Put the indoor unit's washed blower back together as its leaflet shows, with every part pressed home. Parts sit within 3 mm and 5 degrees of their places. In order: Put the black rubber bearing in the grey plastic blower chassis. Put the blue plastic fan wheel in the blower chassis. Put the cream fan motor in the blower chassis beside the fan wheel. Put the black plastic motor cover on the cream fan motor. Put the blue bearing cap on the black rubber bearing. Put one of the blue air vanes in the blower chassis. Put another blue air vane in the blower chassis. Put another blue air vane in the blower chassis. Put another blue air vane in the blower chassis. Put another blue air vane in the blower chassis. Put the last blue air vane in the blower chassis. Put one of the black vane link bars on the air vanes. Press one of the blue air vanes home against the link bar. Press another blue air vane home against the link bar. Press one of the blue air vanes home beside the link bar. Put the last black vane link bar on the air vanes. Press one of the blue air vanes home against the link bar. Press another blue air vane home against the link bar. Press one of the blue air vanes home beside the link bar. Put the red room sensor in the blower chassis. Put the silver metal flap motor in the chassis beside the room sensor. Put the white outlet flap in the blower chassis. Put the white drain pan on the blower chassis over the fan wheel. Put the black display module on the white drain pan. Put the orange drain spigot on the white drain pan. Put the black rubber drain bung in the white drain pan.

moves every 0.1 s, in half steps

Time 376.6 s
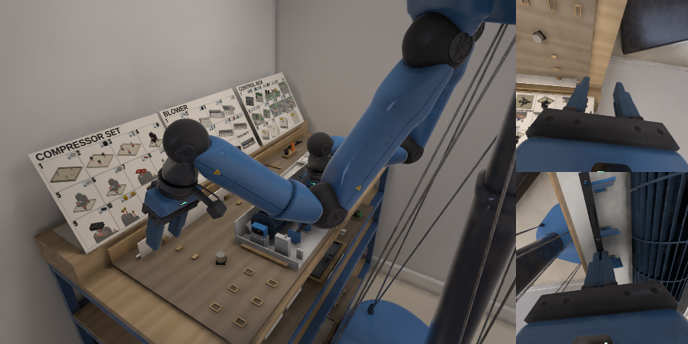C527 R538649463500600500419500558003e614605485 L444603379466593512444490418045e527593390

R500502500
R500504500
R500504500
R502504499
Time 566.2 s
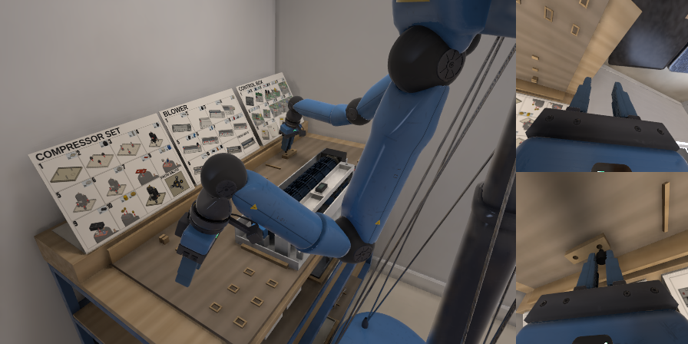C527 R529651602484596521420500440018e586586526 L457615367463593504475494403039e540609381

R512454486
R525450467
R539450448
R548450436
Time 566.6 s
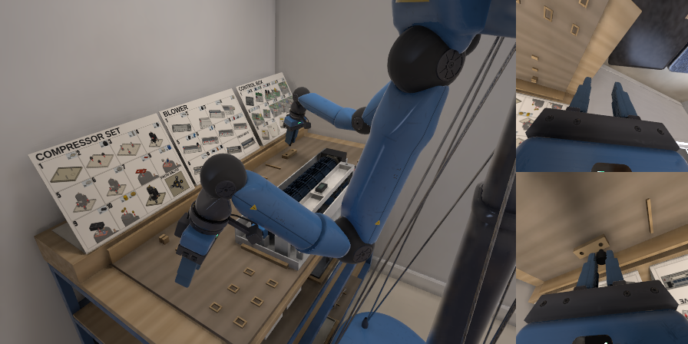C527 R534640595483596521420500440018e592593519 L457616367463593504475494403039e540609381

R553452433
R553458433
R553464433
R553476433
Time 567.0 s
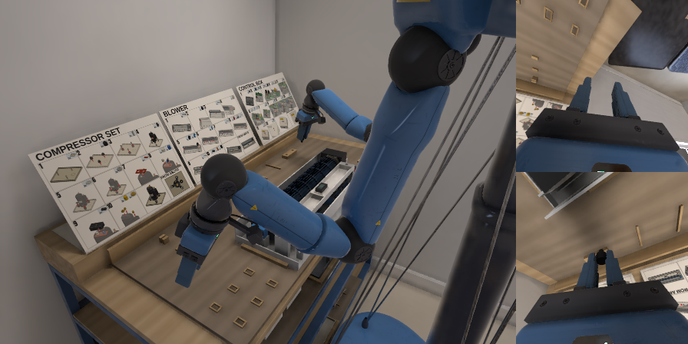C527 R545630580483596521420500440018e600602508 L457616367463593504475494403039e540609381

R553488433
R554494431
R554498431
R553500430
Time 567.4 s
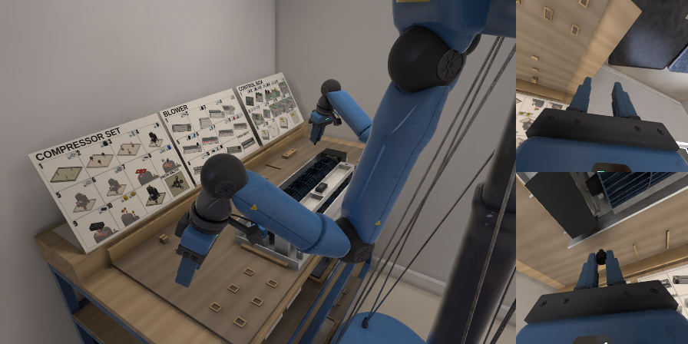C527 R557628565483596521420500440018e610608496 L457616367463593504475494403039e540609381

R553502430
R555504429
R555502429
R553500427
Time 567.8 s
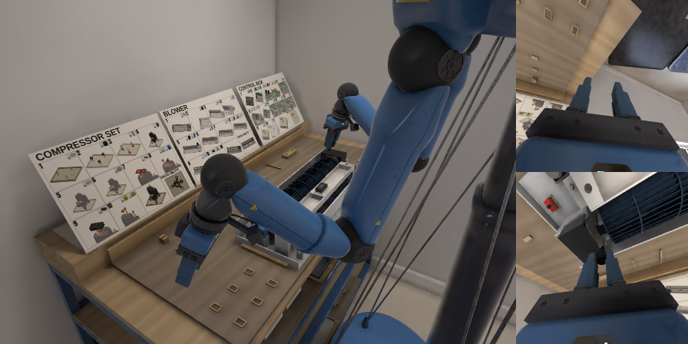C527 R569629549484596521420500440018e620612482 L457616367463593504475494403039e540609381

R553500427
R548504433
R542510445
R527518466
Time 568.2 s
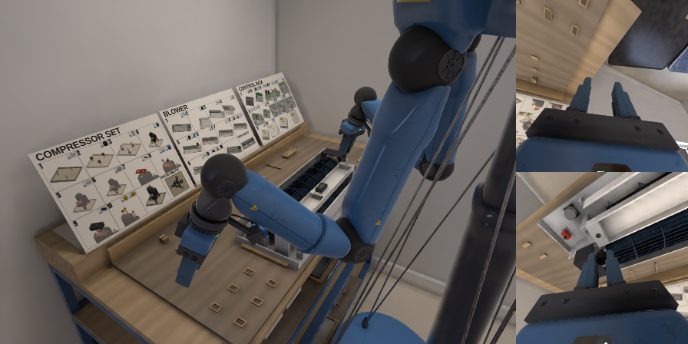C527 R580629534484596521420500440018e632612467 L457616367463593504475494403039e540609381

R512524486
R505522496
R502518499
R502510499
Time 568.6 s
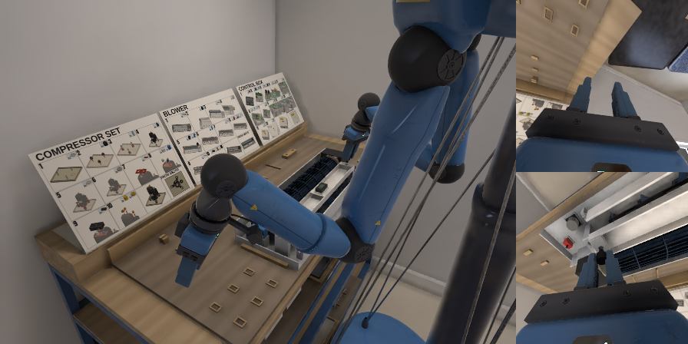C527 R582634532484597521420500440018e635611463 L457616367463593504475494403039e540609381

hold
hold
hold
hold
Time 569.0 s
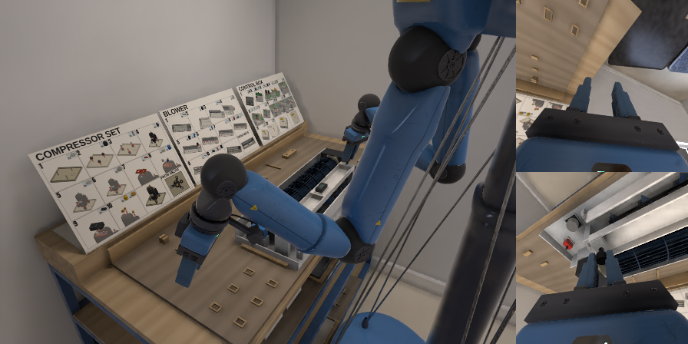C527 R582634532484596521420500440018e635611462 L457616367463593504475494403039e540609381

R498502501
R498504504
R498504504
R497504502
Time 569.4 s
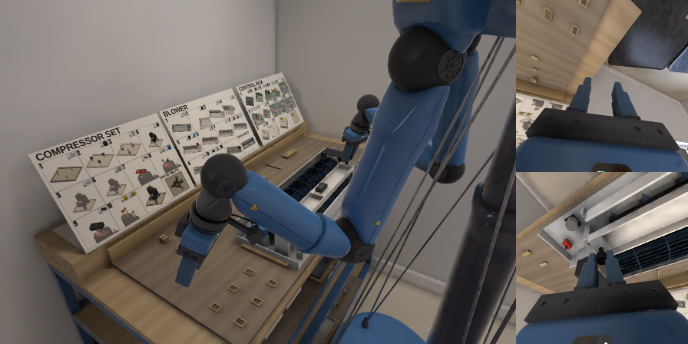C527 R581635533484596521420500440018e635611463 L457616367463593504475494403039e540609381

R498504501
R500504500
hold
R498504501
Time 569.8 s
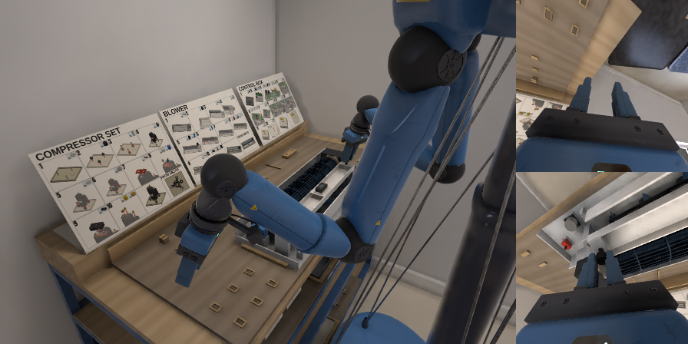C527 R581636533484596521420500440018e635611463 L457616367463593504475494403039e540609381

R498506501
R500508503
R500510503
R498500501
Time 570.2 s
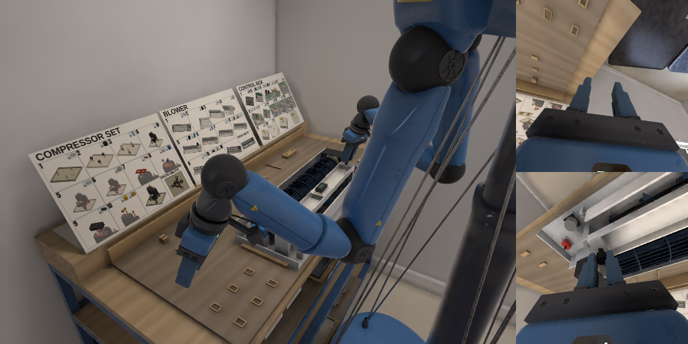C527 R581636533484596521420500440018e635611463 L457616367463593504475494403039e540609381

hold
R500502503
hold
hold
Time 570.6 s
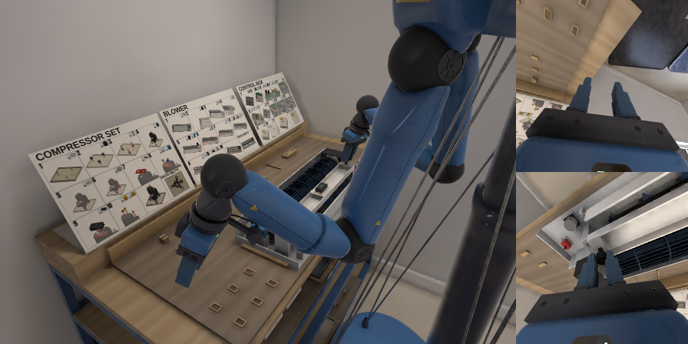C527 R581636533484596521420499439018e635611463 L457616367463593504475494403039e540609381

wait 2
R500500500
R502498499
R503500498
R503500498
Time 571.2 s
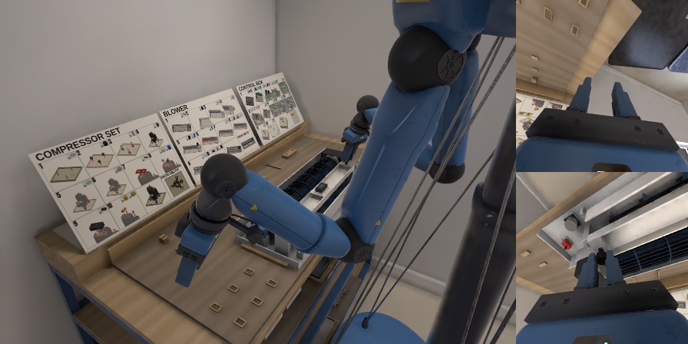C527 R581636533484596521420500440018e635611463 L457616367463593504475494403039e540609381

R503500498
hold
R501502502
R501504502
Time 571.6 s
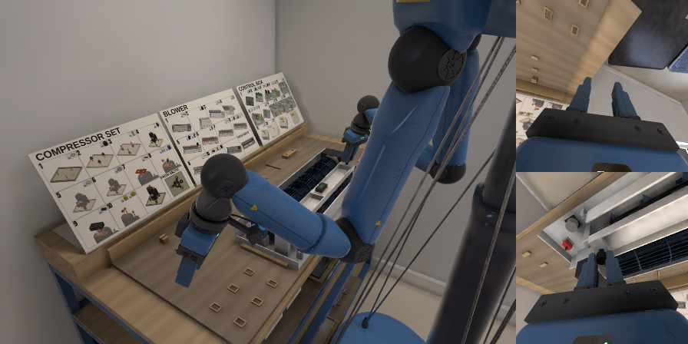C527 R582636533484596521420500440018e635611462 L457616367463593504475494403039e540609381

R500504500
R501506502
R501506502
R501506502
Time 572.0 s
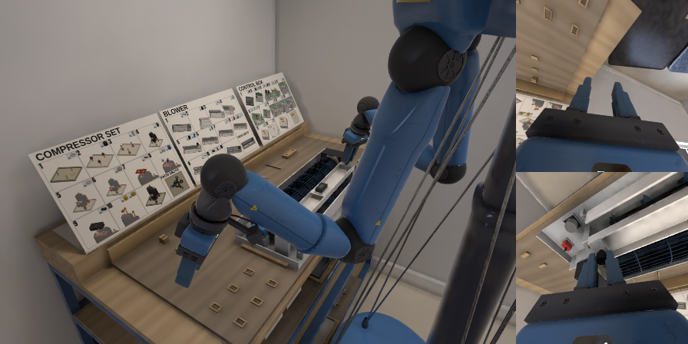C527 R581637533484596521420499439018e635611462 L457616367463593504475494403039e540609381

R501506502
R500508500
R501508502
R501508502
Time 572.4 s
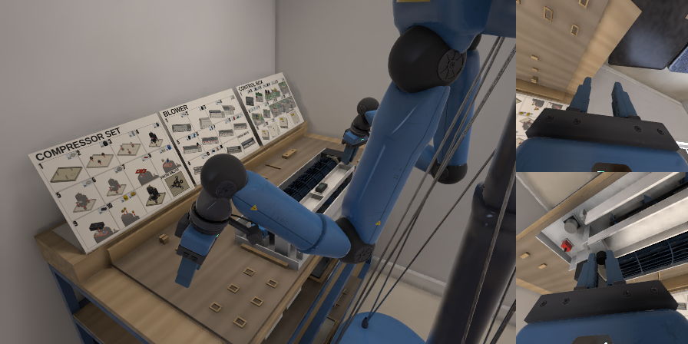C527 R581638533484596521420499440018e636611461 L457616367463593504475494403039e540609381

R501510502
R500512500
R501500502500500500500
hold
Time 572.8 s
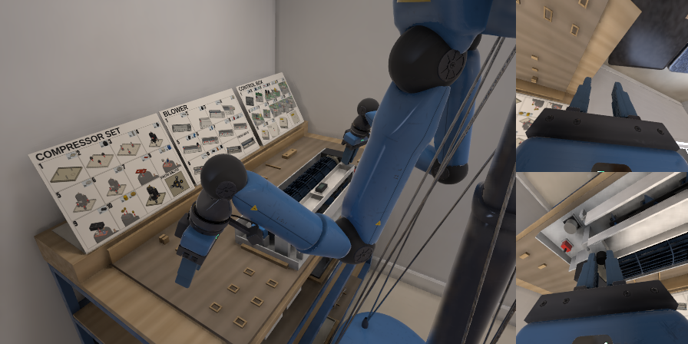C527 R581638533483596521420500440018e636611461 L457616367463593504475494403039e540609381

hold
hold
hold
hold
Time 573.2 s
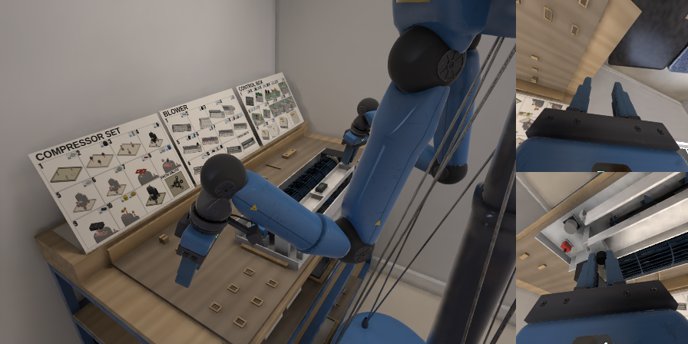C527 R581638533483596521420499439018e636611461 L457616367463593504475494403039e540609381

hold
R500500500
hold
R500502500
R500504500
hold
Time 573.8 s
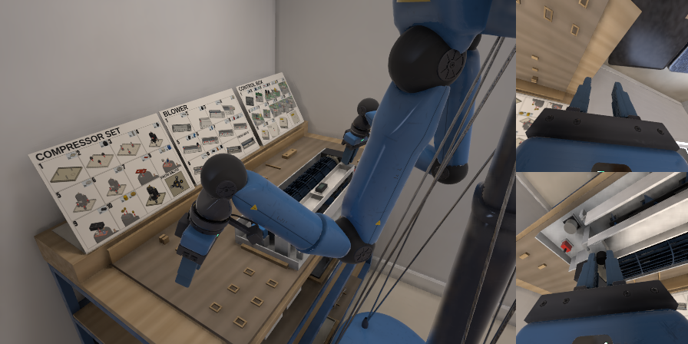C527 R581638533483596521420499440018e636610461 L457615367463593504475494403039e540609381

R500506503
R500508503
R501510502
R501512502
R501512502
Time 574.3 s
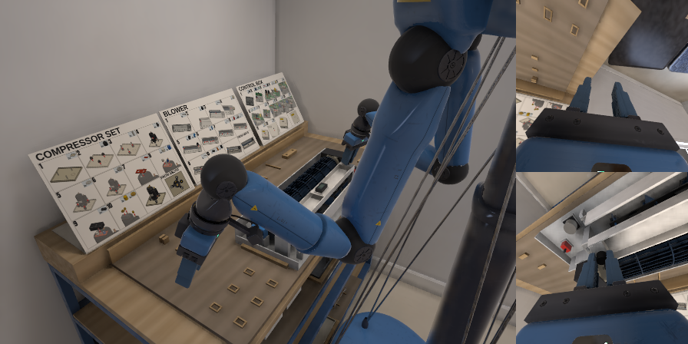C527 R581639533483596521420499439018e636610461 L457616367463593504475494403039e540609381

R501512502499500498500
R501514502
hold
R501500502
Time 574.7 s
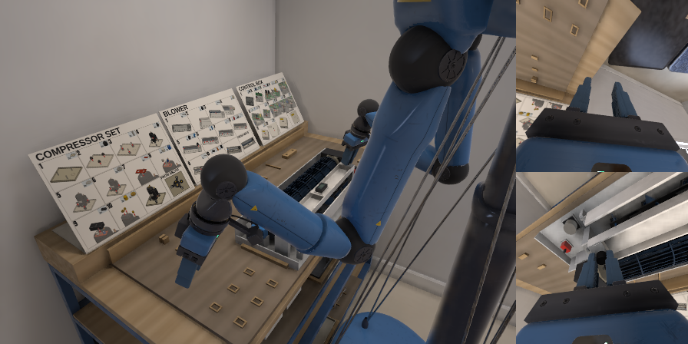C527 R581639533483596522420500439018e636610461 L457616367463593504475494403039e540609381

hold
hold
hold
hold
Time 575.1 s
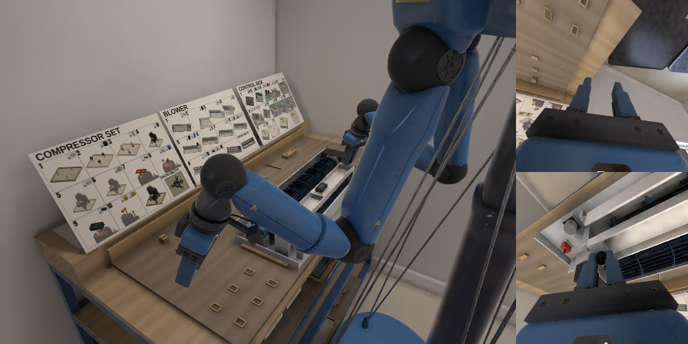C527 R581639533483596521420499439018e636611461 L457616367463593504475494403039e540609381

hold
R500500500
R500500500500500500516
hold
hold
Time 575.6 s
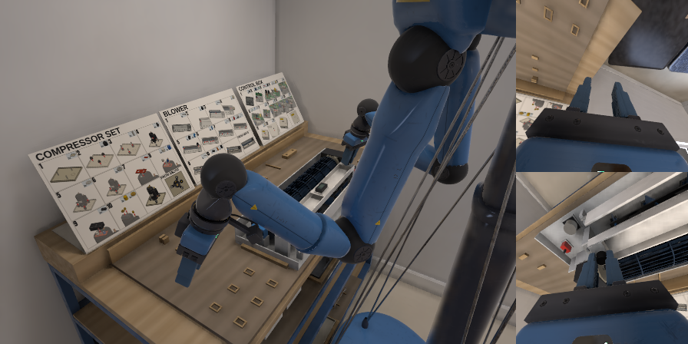C527 R581639533483596521420499439018e636610461 L457615367463593504475494403039e540609381

hold
hold
hold
hold
hold
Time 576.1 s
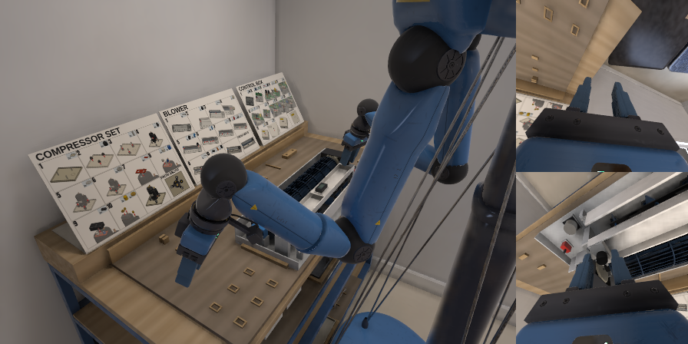C527 R581639533483596521420499439034e636610461 L457616367463593504475494403039e540609381

R500490497
R500478497
R500466497
R502460499
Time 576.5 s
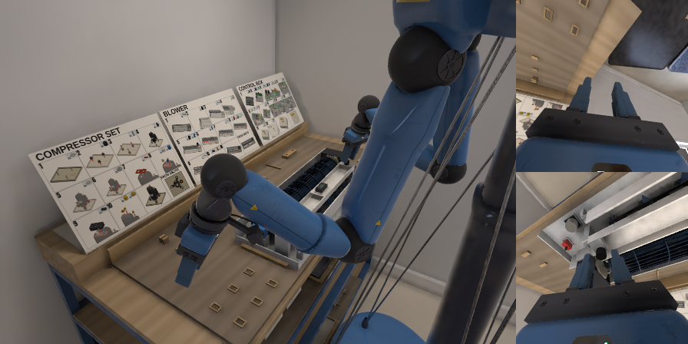C527 R582634532483596521420499439034e635611462 L457616367463593504475494403039e540609381

R505456506
R513458518500504500503
R527466545504510502500
R540474570508516504506
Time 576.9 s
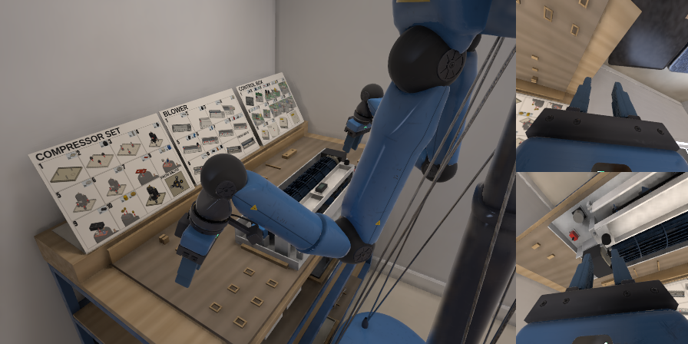C527 R585626537483596523418499442034e631612467 L457616367463593504475494403039e540609381

R546478581508518504500
R544480582507518503503
R543480580507518500500
R543480580507518500500
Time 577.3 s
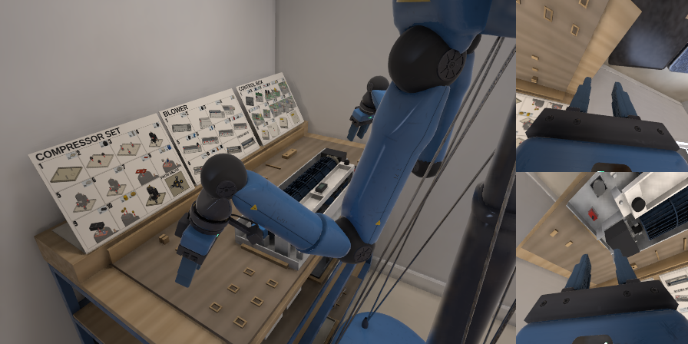C527 R594621555484594530411500454043e625612476 L457616367463593504475494403039e540609381

R541478581506518501500
R540476582506518501505
R543478580506518501500
R544482575503518500500
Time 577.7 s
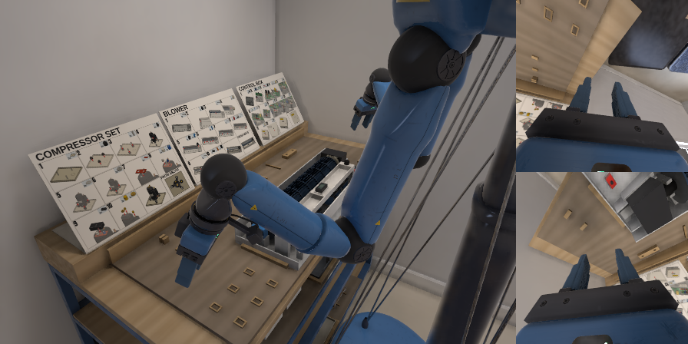C527 R604616573488593535406500466048e622611491 L457616367463593504475494403039e540609381

R537486562503514500500
R527488547503510500500
R514494527
R503498508500502500505
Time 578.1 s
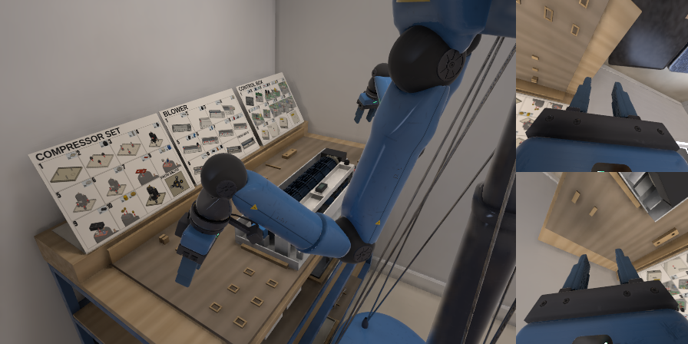C527 R610614583490592537404500474048e622609499 L457615367463593504475494403039e540609381

hold
hold
hold
hold
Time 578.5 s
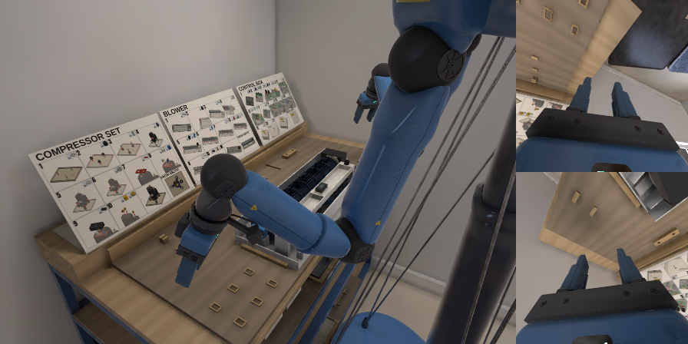C527 R609614583490592537403500474053e622609500 L457616367463593504475494403039e540609381

R502500499500500500497
hold
R500498500
hold
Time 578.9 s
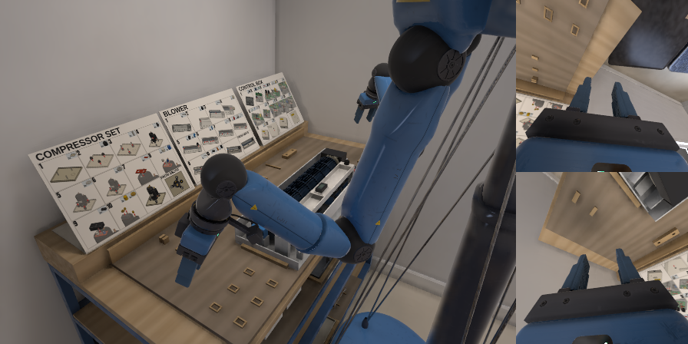C527 R610614583490592537403500474050e622609500 L457616367463593504475494403039e540609381

R500500500
hold
hold
hold
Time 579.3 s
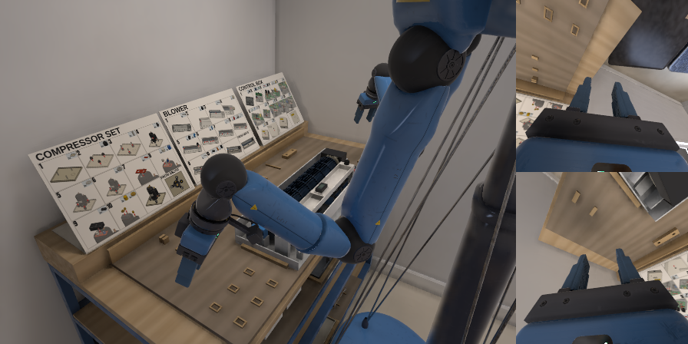C527 R610614583490592537403500474050e622609500 L457616367463593504475494403039e540609381

hold
hold
hold
hold
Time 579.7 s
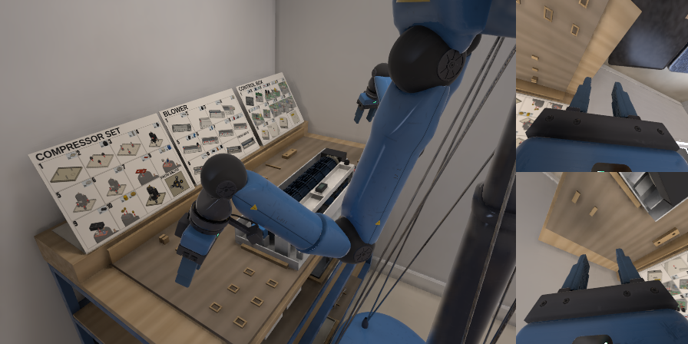C527 R610614583490592537403500474050e622609500 L457616367463593504475494403039e540609381

done
